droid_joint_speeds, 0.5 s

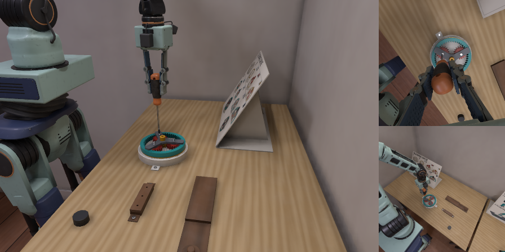R joints -76 31 -66 135 46 41 78, 342 101 219, 0 0 -100, 97 -23 0, 31. Torso joints 451. Base. Camera 600 -701 466, -17 89 -42, 98 19 -1

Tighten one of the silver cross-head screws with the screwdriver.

[0.34, -0.31, 0.46, 0.05, -0.48, -0.24, -1.63, 0.85, 0.000, 0.000, 0.000, 0.000]
